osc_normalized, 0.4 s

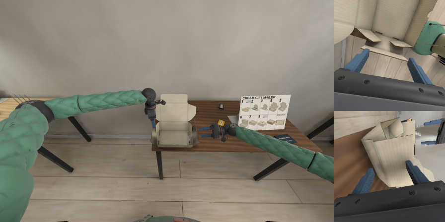R 657 -262 105, 14 93 -34, 1 34 94, 75. L 684 87 203, -7 -8 -99, -99 -9 7, 92. Base. Head 0 41. Camera 147 -3 778, 75 0 -67, 0 -100 0

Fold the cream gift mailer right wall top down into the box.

[-0.012, 0.033, -0.016, -0.018, -0.006, 0.001, -0.37, 0.020, -0.063, -0.315, 0.112, -0.086, -0.128, -0.66, 0.000, 0.000, 0.000, 0.000, 0.000]
